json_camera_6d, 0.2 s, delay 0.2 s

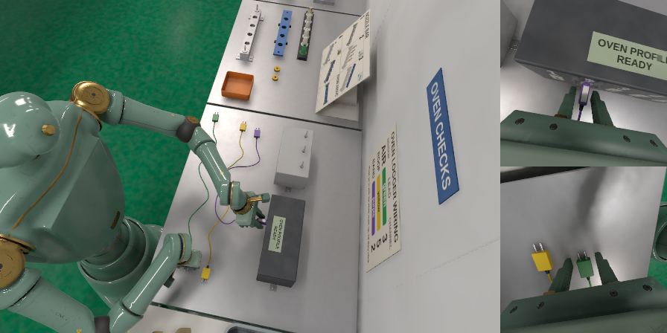R -213 332 1107, -4 51 86, -99 -11 2, 42. L 36 192 1155, 46 53 71, -19 84 -50, 28. Base. Camera 1143, 4 -51 -86
{"right": {"position": [-0.213, 0.332, 1.107], "rotation": [-0.105, 0.856, -0.507, -0.994, -0.110, 0.021], "gripper": 0.042}, "left": {"position": [0.036, 0.192, 1.155], "rotation": [0.866, -0.101, -0.489, -0.186, 0.845, -0.502], "gripper": 0.028}, "base": [0.000, 0.000, 0.000]}

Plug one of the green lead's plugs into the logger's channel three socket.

{"right": {"position": [-0.213, 0.332, 1.107], "rotation": [-0.107, 0.856, -0.506, -0.994, -0.112, 0.022], "gripper": 0.000}, "left": {"position": [0.035, 0.192, 1.156], "rotation": [0.865, -0.101, -0.491, -0.186, 0.844, -0.502], "gripper": 0.028}, "base": [0.000, 0.000, 0.000]}
